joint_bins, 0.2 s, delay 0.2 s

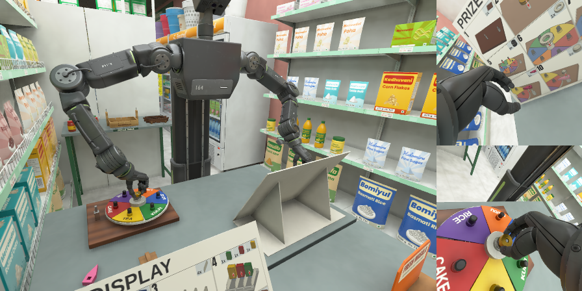R joints -17 76 -36 104 101 -55 -122, 181 -349 87, 0 0 -100, -53 85 0, 20, tips 11 22 104, 19 55 105, 5 54 104, -9 34 53, -18 33 48. L joints 0 66 -46 117 3 -54 84, 380 319 122, 0 0 -100, -97 -26 0, 31, tips 13 -17 105, 20 -61 106, 6 -61 106, -9 -34 56, -18 -33 50. Torso joints 937. Base. Camera 970 -470 540, -81 49 -32, 50 86 3

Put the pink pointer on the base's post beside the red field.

88 132 153 134 197 163 96 18 128 120 131 129 132 129 128 133 129 128 128 127 127 128 127 129 128 128 128 128 128 127 98 128 128 128 128 128 128 128 128 128 128 128 128 128 128 128 128 128 128 128
